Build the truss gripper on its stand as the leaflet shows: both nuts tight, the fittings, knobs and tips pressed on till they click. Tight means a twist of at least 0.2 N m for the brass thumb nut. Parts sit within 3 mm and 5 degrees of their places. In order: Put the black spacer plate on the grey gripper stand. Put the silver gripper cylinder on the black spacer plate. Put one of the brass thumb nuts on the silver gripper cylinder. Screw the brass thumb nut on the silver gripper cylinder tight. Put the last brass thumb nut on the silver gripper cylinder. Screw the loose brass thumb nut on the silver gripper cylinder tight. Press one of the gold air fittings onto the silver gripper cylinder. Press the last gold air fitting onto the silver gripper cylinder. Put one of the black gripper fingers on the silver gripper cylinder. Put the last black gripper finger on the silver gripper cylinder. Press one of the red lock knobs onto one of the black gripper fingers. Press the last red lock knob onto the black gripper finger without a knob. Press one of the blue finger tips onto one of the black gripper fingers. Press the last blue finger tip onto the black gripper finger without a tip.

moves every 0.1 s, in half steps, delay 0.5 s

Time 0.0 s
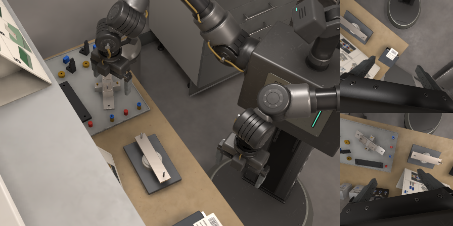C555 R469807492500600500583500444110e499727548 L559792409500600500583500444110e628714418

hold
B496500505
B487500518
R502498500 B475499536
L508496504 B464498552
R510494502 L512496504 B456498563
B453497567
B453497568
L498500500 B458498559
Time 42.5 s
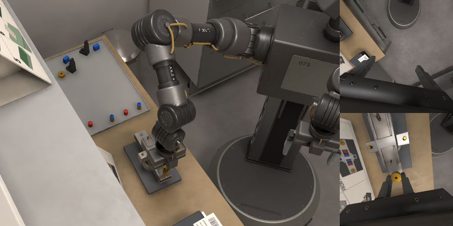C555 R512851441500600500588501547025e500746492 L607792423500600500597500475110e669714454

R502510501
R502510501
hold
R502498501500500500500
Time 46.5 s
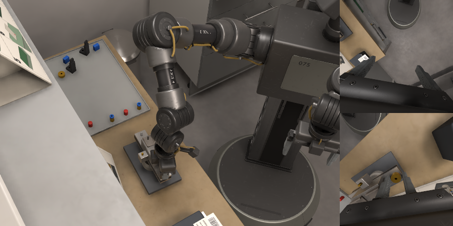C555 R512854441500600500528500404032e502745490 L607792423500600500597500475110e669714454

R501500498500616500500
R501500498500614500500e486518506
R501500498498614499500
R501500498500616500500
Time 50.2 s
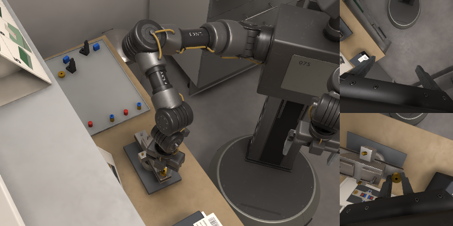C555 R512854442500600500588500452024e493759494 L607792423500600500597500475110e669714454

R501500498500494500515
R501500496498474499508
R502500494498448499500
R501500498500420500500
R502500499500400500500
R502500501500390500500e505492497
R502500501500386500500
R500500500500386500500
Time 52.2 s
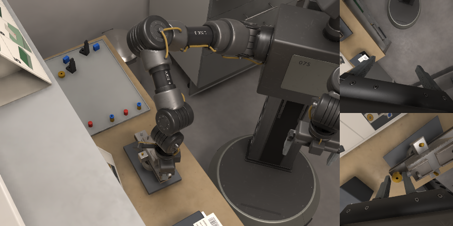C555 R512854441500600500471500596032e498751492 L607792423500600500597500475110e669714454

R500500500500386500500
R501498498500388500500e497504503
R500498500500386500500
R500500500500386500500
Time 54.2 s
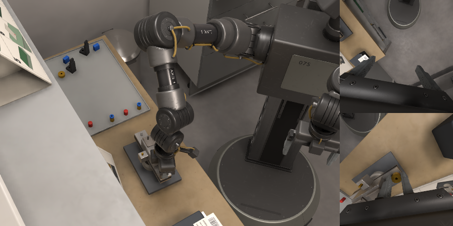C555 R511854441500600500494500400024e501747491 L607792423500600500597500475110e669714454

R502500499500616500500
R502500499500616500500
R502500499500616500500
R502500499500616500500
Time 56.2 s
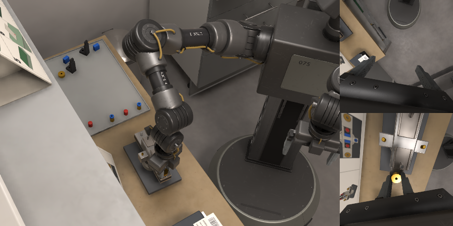C555 R511854441500600500577500563024e493759494 L607792423500600500597500475110e669714454

R503500497500572500500
R503500497498542499500
hold
hold
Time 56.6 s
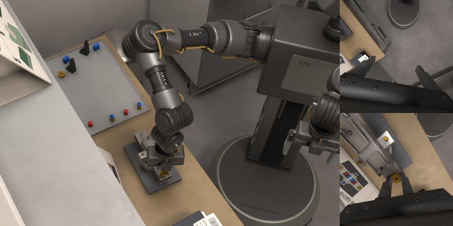C555 R511854441500600500600500499024e493759494 L607792423500600500597500475110e669714454

hold
R500500500500500500500
hold
hold
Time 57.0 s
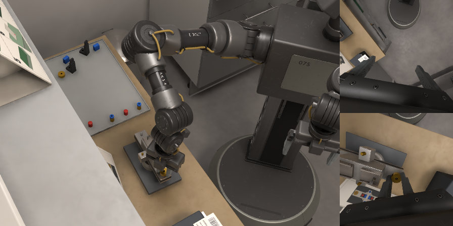C555 R511854441500600500585500448024e492760494 L607792423500600500597500475110e669714454

hold
R503500497500474500515
R503500497500446500508
R503500497498418499500
R501500498500398500500
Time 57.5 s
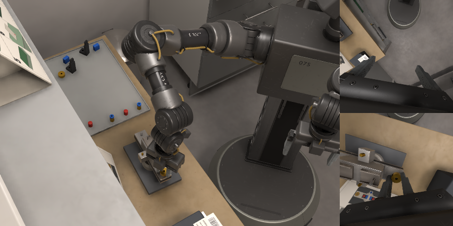C555 R511854441500600500585500448024e492760494 L607792423500600500597500475110e669714454

R500500500500388500500e505492497
R500500500500386500500
R500500500500384500500
R500500500500384500500
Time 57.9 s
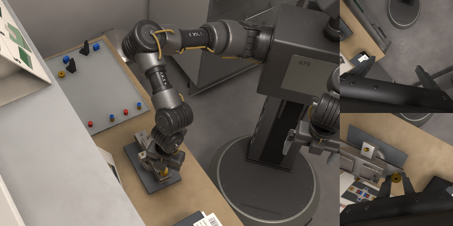C555 R512854441500600500597500477032e493759494 L607792423500600500597500475110e669714454

R500498500500386500500e507490498
R502498501500386500500
R500500500499386502500
R500500500499386502500
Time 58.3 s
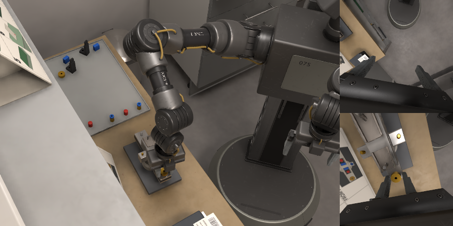C555 R512855441500600500585500552032e494757493 L607792423500600500597500475110e669714454

R500498500500386500500
R500498500500384500500e505490497
R500500500500384500500
R500500500500384500500
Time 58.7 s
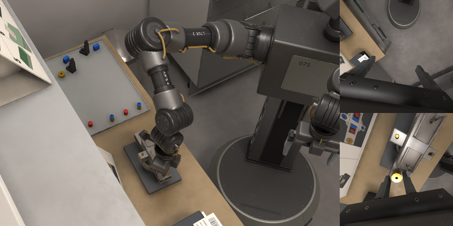C555 R512855441500600500523500597032e496754493 L607792423500600500597500475110e669714454

R500500500500384500500
R500498500500386500500
R502500501500386500500
R502500501500384500500e507490498
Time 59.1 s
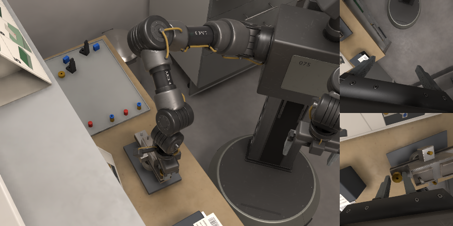C555 R512854441500600500447500585032e497752492 L607792423500600500597500475110e669714454

R500500500500384500500
R500500500500386500500e494504507
R500500500500386500500
R499500502500384500500
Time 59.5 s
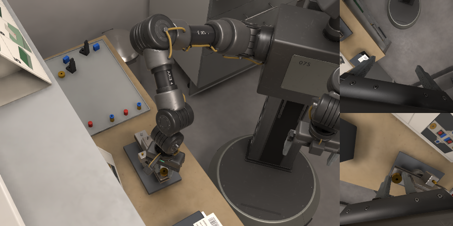C555 R512854441500600500402500521032e500748490 L607792423500600500597500475110e669714454

R500498500500384500500e499498502
R502498501500386500500e493508504
R501500498500388500500
R500500500500388500500
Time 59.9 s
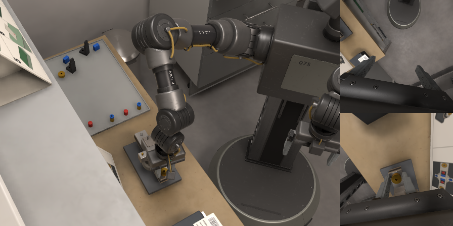C555 R512855441500600500417500445032e500748490 L607792423500600500597500475110e669714454

R500500500500404500500
R502498501500430500480
R500498500500482500500
R500500500500534500500
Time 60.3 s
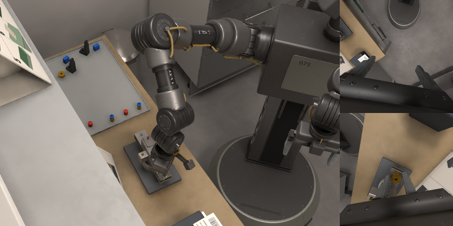C555 R512854441500600500481500402032e500748491 L607792423500600500597500475110e669714454

R501500498500578500500e488516505
R501500496500602500500
R501500496498614499500
R501500496498618499500
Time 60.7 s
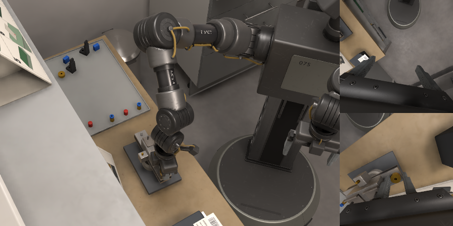C555 R512854441500600500527500404029e502746490 L607792423500600500597500475110e669714454

R501500498498618499500
R501500498500616500500
R501500498500616500500e486518505
R501500498500618500500
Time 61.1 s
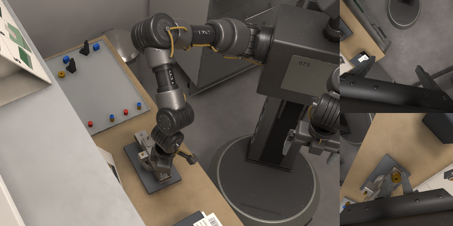C555 R512854441500600500467500406025e500748491 L607792423500600500597500475110e669714454

R501500498500616500500
R502500499500616500500
R502500499500616500500
R502500499500616500500e491516504
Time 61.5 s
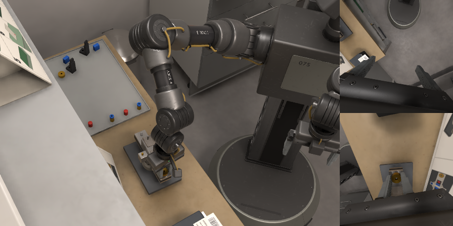C555 R511854441500600500409500458024e498751492 L607792423500600500597500475110e669714454

R502500499500616500500
R502500499500616500500
R504500499500614500500
R505500497500614500500e491516502
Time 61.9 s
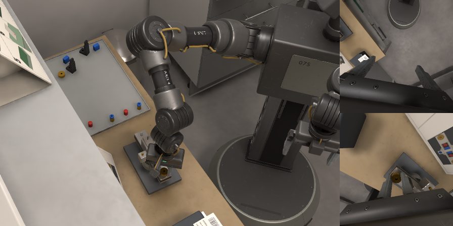C555 R511854441500600500407500536024e496753492 L607792423500600500597500475110e669714454

R505500497500616500500
R505502497500616500500
R505502497500616500500
R505502497500614500500
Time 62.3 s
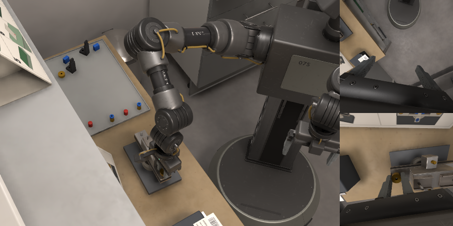C555 R511854441500600500461500592024e495756493 L607792423500600500597500475110e669714454

R505502495498614499500e499500502
R505502495498614499500
R504502495498616499500
R504502495498616499500
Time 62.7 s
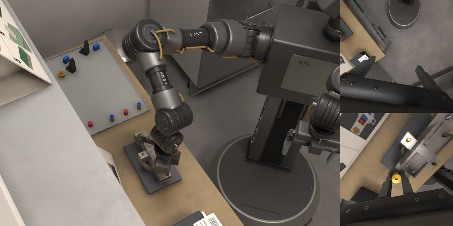C555 R511854441500600500538500592024e493758493 L607792423500600500597500475110e669714454

R504502495498614499500e500500500
R504502495498610499500
R502502494498596499500
R502500494498574499500
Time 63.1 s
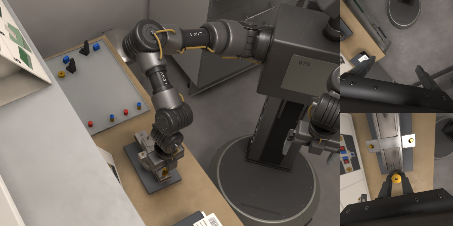C555 R511855442500600501593500537024e493759494 L607792423500600500597500475110e669714454

R502500494498542499500
hold
hold
hold
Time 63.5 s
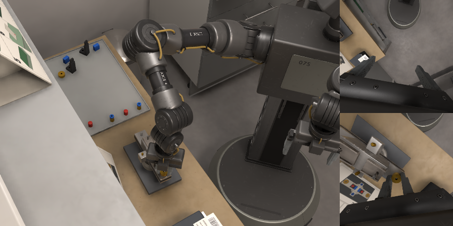C555 R512855442500600500593500465024e493759494 L607792423500600500597500475110e669714454

R501500498500500500500
hold
hold
hold
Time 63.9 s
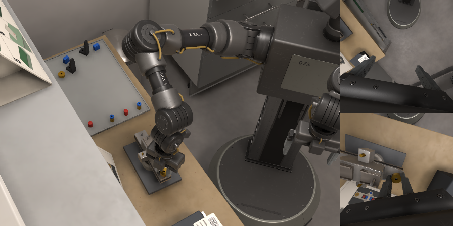C555 R512855442500600500585500447024e493759494 L607792423500600500597500475110e669714454

R500500500500500500500
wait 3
R501500496498474499514
R501502496498446499508
R502502494498416501500
R501500498499398502500
R500498500500388500500
R502498501500386500500e505492497
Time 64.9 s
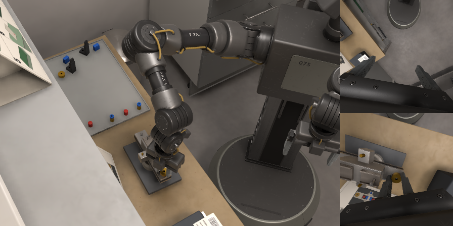C555 R512855442500600500587500452024e493759494 L607792423500600500597500475110e669714454

R502500501500384500500
R502502501500384500500
R500500500500384500500
R500498500499386502500
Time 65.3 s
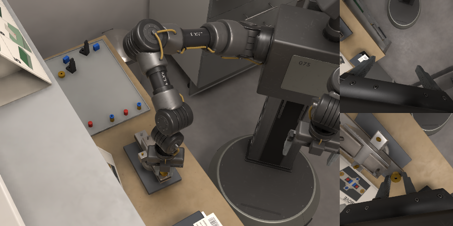C555 R512855441500600500600500505032e494757493 L607792423500600500597500475110e669714454

R499498502499384502500e507490496
R500500500500384500500
R500500500500384500500
R501500498500386500500
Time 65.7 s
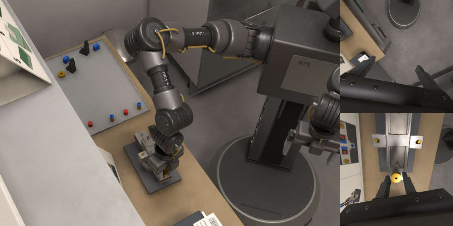C555 R512855441501600500559500581032e496754493 L607792423500600500597500475110e669714454

R502500501500386500500
R502498501500384500500
R500498500500384500500e507490498
R500500500500384500500
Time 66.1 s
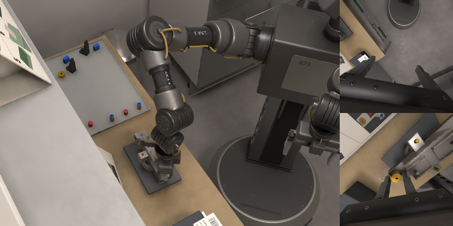C555 R512855441500600500483500599032e497752492 L607792423500600500597500475110e669714454

R499500502500384500500
R499500502500386500500e501496502
R500498500498386499500e495504505
R500500500498386499500
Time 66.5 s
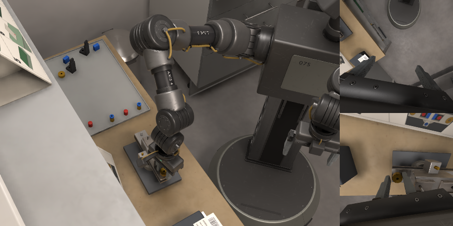C555 R512855441500600500418500557032e500749491 L607792423500600500597500475110e669714454

R500500500500384500500
R500500500499384502500e500502500
R502498499500386500500e495508505
R500500500500386500500
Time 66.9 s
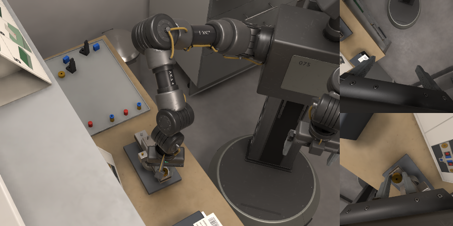C555 R512855441500600500402500481032e500748491 L607792423500600500597500475110e669714454

R500500500500386500500e500500500
R500500500500388500500e496504501
R502500501500404500500
R500500500500432500480
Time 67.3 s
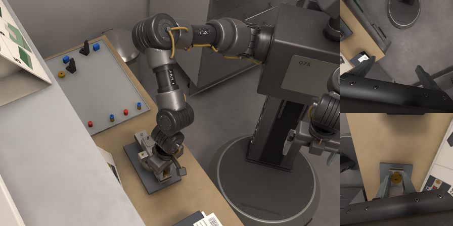C555 R512855441500600500445500417032e500748491 L607792423500600500597500475110e669714454

R500500500500482500500
R500498500500534500500
R500500500500578500500e491512504
R501500496500602500500
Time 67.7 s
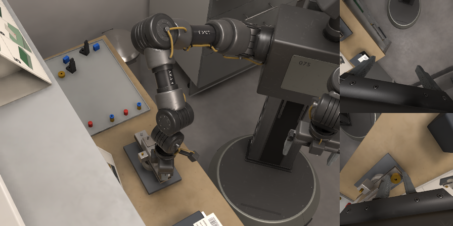C555 R512855441500600500516499401032e500748491 L607792423500600500597500475110e669714454

R501500496500614500500
R501500498500616500500
R501500498500616500500e486520506
R501500498500618500500
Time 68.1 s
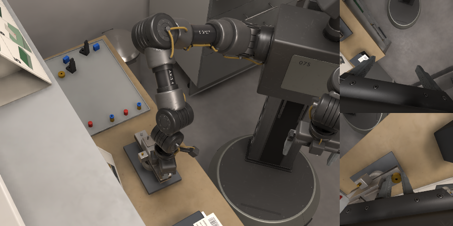C555 R511855441500600500504500400024e500748491 L607792423500600500597500475110e669714454

R501500498500616500500
R501500498500616500500
R501500498500616500500
R501500498500616500500
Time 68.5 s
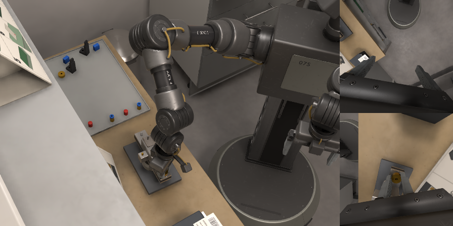C555 R511855441500600500432500426024e498751492 L607792423500600500597500475110e669714454

R501500498500616500500e491516502
R503500497500614500500
R503500497500616500500
R503498497500616500500e493514502
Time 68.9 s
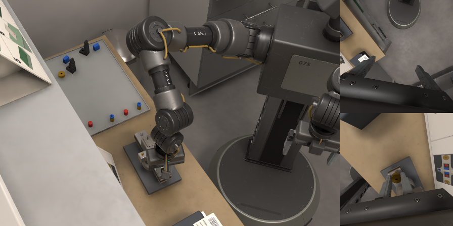C555 R511855441500600500400500497024e496754492 L607792423500600500597500475110e669714454

R503498497500616500500
R503498497500614500500
R503498497500614500500
R502500499500616500500e494514500
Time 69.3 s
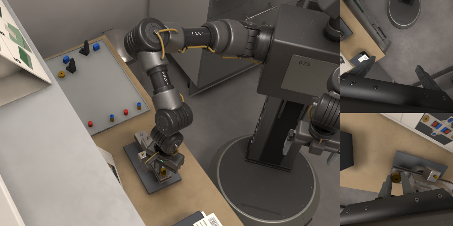C555 R511855441500600500428500569024e495756493 L607792423500600500597500475110e669714454

R502500499500616500500e500500500
R502500499500616500500
R503500497500616500500
R503500497500616500500
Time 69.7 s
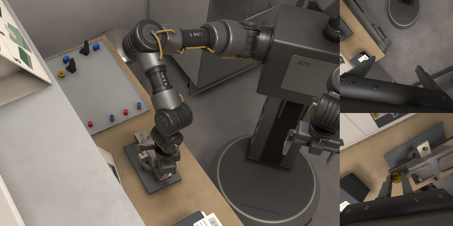C555 R511855441500600500499500600024e493758494 L607792423500600500597500475110e669714454

R503500497500614500500
R503500497500614500500e502496499
R503500497500616500500
R504500495500614500500
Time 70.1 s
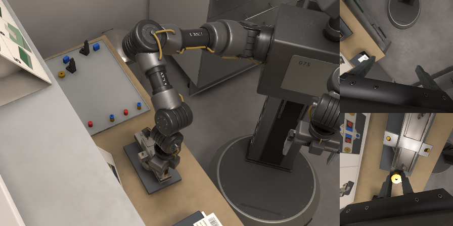C555 R511855441500600500571500571024e493759494 L607792423500600500597500475110e669714454

R501500496498596499500
R501500496498572499500
R501500496500542500500
hold
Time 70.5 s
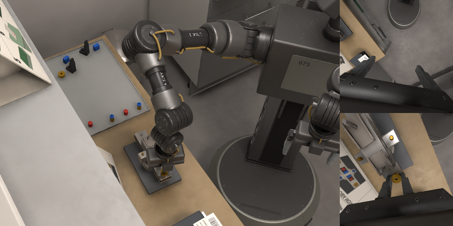C555 R511855441500600500600500499024e493759494 L607792423500600500597500475110e669714454

hold
hold
R501500498500500500500
hold
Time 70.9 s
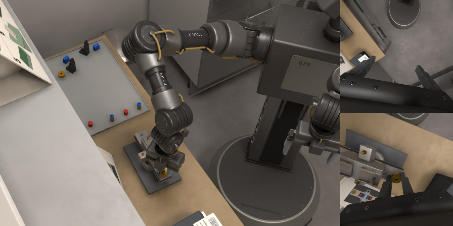C555 R511855441500600500586500449024e493760494 L607792423500600500597500475110e669714454

hold
hold
R500500500500500500500
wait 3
R501500498500494500514
R501500496500472500508
R502500494498446499500
R502500494498416499500
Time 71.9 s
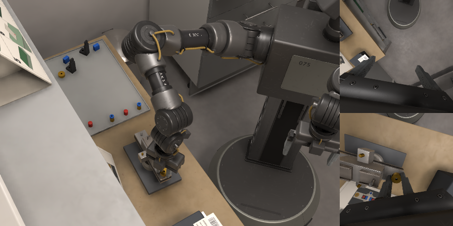C555 R511855441500600500585500447024e492760494 L607792423500600500597500475110e669714454

R501500498500394500500
R502498501499382502500e507490496
R501500502500382500500
R499500502500382500500
R498500499500380500500
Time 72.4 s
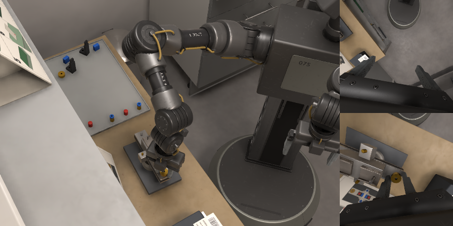C555 R512855441500600499595499469032e493759494 L607792423500600500597500475110e669714454

R501498498499380502500
R502498501499380502500e507488496
R499498502500380500500
R499500502500380500500
